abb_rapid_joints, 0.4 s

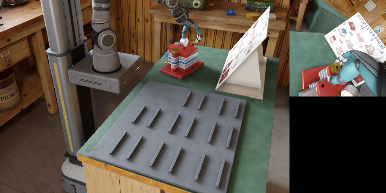R joints -47 -5 -22 120 -11 29 13, 434 172 125, -1 0 -100, 95 32 -1, 44, tips 13 11 104, 18 67 105, 4 67 105. Torso joints 490. Base. Camera 728 -1112 657, -32 77 -55, 92 38 -1
MoveAbsJ [-47.4,-5.4,-22.4,120.0,-10.8,29.3,13.4], vmax, fine, tool0;
g_MoveTo 43.6;
Set_thumb [13.0,11.1,104.4];
Set_index [18.0,67.3,105.2];
Set_middle [3.7,67.3,105.4];
Set_torso [490.2];
Set_base [0.0,0.0,0.0];

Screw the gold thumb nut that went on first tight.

MoveAbsJ [-45.8,2.8,-9.5,111.4,-40.0,53.4,81.8], vmax, fine, tool0;
Set_thumb [13.1,11.2,104.4];
Set_index [17.9,67.1,105.2];
Set_middle [3.8,67.1,105.0];
